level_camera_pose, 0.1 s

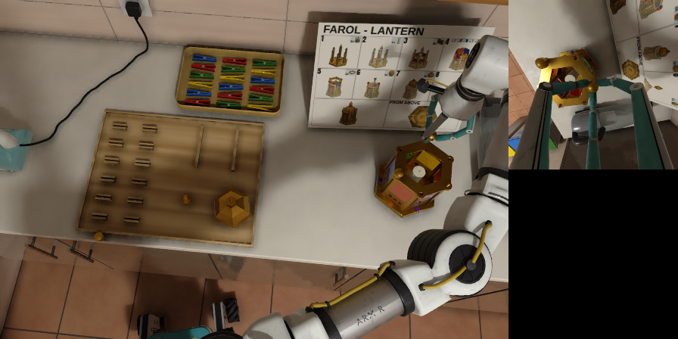R 412 953 455, 0 100 0, 77 0 63, 17, tips 0 -16 199, 13 7 198, -13 7 199. Base. Camera 2041, 0 93 36, 100 0 0
R603738364500600500577500563017t500500500i500500500m500500500 B500500500

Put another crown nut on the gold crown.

R603739364500600500577500563002t500506498i492495497m509496497
